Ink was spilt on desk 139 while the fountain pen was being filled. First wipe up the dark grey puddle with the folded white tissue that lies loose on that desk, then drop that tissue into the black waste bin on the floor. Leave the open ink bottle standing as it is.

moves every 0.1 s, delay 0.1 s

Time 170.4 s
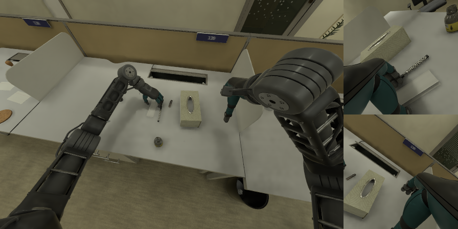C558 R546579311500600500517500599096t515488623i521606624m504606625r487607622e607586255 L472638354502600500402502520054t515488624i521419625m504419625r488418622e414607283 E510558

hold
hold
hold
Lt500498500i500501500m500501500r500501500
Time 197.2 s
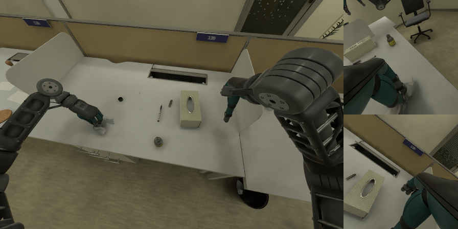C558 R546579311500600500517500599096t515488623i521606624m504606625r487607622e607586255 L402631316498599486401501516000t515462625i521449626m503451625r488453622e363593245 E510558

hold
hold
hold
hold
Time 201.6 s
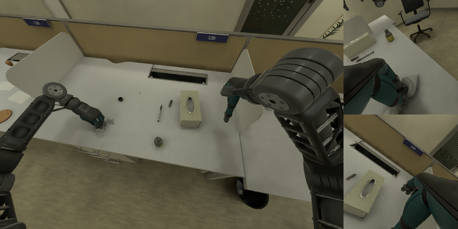C558 R546579311500600500517500599096t515488623i521606624m504606625r487607622e607586255 L401637318498599486401501516000t515463626i522450626m504452625r488453622e364596245 E510558

L503500499
L503500500
L503500500
hold
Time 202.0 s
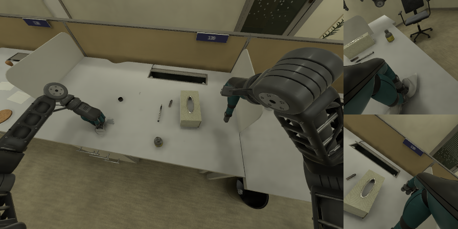C558 R546579311500600500517500599096t515488623i521606624m504606625r487607622e607586255 L402637318498599486401501516000t515463626i522450626m504452626r488453622e364596245 E510558

L502501500i499507498
L502501500t501489497
L503500500
L504500500t500490497
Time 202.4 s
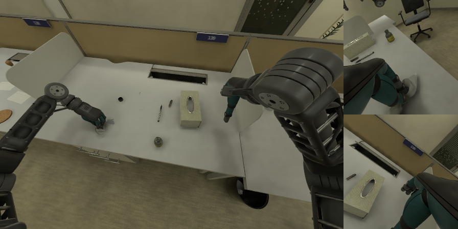C558 R546579311500600500517500599096t515488623i521606624m504606625r487607622e607586255 L403637318498599487401500516000t515462626i522449626m504452626r488453622e365596245 E510558

L504500500
L504500500
L503500499
L503500499
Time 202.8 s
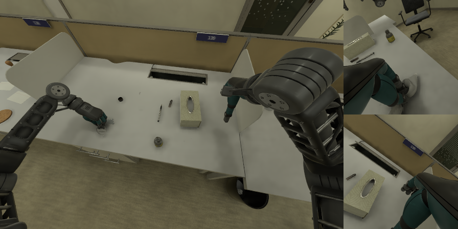C558 R546579311500600500517500599096t515488623i521606624m504606625r487607622e607586255 L404637318498599486401501516000t515462626i522449626m504452626r488453622e365597246 E510558

L503500499
L503500500
L503500500t500489497
L502500500
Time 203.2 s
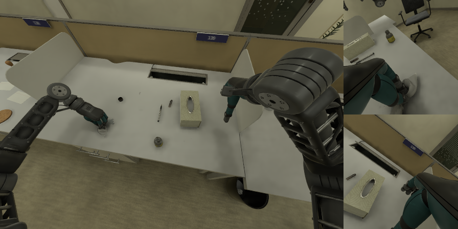C558 R546579311500600500517500599096t515488623i521606624m504606625r487607622e607586255 L406637317498599486401501516000t515462626i522449626m504452626r488453622e365597246 E510558

L502500499
L503500499
L503500500t501489496i498508497
L503501501
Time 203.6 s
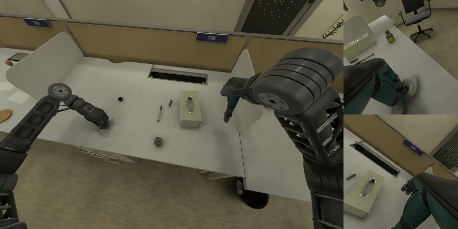C558 R546579311500600500517500599096t515488623i521606624m504606625r487607622e607586255 L407637317498599486401501516000t515462626i522449626m504451626r488453622e365597246 E510558

L503501500t501488496
hold
L502500500t501490497i499507497
L503500500
